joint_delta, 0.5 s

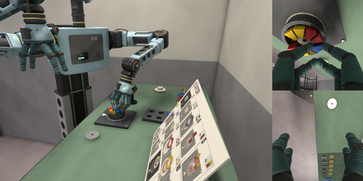R joints 109 78 -75 123 113 -115 23, 341 -304 321, 0 0 -100, 88 47 0, 112, tips 19 -66 131, 19 66 131, -19 66 131, -19 -66 131. L joints 94 33 -112 120 84 -47 -94, 355 -11 71, 0 -41 -91, 100 -1 0, 13, tips 19 14 130, 19 -15 131, -19 -6 127, -19 5 127. Torso joints 729. Base. Camera 948 -501 451, -65 68 -35, 72 69 0

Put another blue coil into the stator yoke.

R501498501497501498500500t500500500i500500500m500500500r500500500 L506496490499500509502487t500493498i500513495m500507497r500493497 T498 B500500500
